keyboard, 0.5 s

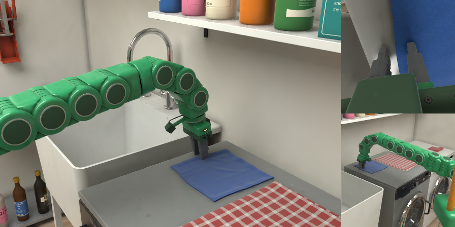R 94 571 1080, 17 98 10, 52 0 -85, 27. Camera 889, 0 37 93, 100 1 0

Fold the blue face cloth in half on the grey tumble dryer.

> d3 f3 s6 x18
